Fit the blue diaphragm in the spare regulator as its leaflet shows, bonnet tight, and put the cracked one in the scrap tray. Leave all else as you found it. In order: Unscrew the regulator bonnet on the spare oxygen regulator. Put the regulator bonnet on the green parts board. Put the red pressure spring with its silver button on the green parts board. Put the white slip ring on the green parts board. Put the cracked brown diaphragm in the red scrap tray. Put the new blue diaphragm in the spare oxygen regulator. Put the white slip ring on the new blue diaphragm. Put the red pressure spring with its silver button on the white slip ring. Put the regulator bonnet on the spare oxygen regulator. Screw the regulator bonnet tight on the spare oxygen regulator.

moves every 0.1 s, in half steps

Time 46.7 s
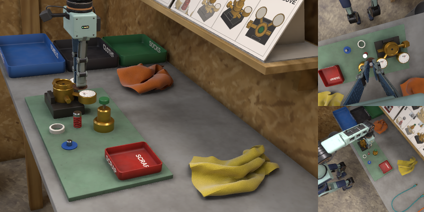C527 R458620513500600500457500590012e393523461

R565502416
R565500416
R565500416
R566502414
R565502416e526534469
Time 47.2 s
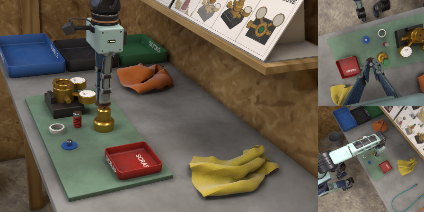C527 R475620490500600500457500590012e399530452

R565500416
R565500416
R565502416
R558514425
R548532438
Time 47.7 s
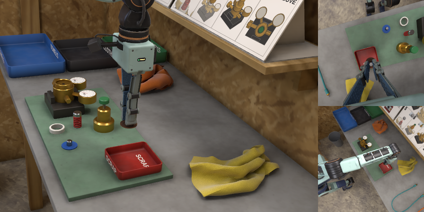C527 R492622468499600500458499591012e407542446

R531560462
R514582484
R503590496e514530484
R500580500
R500556500
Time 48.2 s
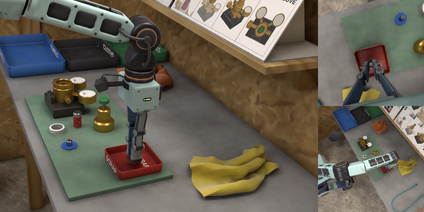C527 R495642464500600500457500590012e413552444

R500530502
R498512500
hold
hold
R500502500500500500514
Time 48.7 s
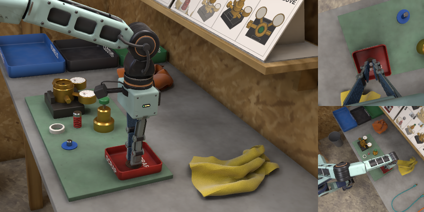C527 R495646465500600500457500591013e413553443

R500502500500500500512
hold
hold
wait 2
R500484500
R498468502
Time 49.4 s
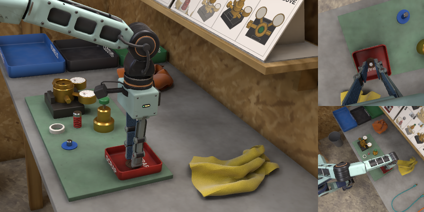C527 R495646465500600500457500591025e413552443

R485456506
R468458514
R440472526
R416490537
R406496542e449440491
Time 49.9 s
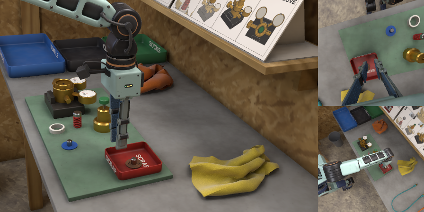C527 R483637470501600500457501591025e404539442

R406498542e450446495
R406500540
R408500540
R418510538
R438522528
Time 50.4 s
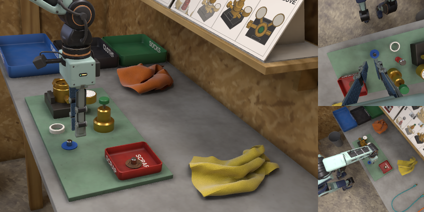C527 R458637481501600500457501590025e390525444

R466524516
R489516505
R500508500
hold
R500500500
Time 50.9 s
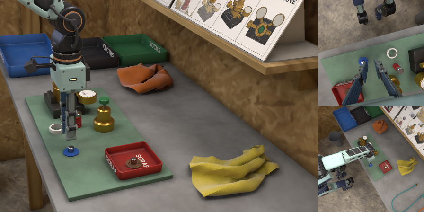C527 R454641483500600500458500591025e390524445

hold
hold
hold
R504500486
R510500473
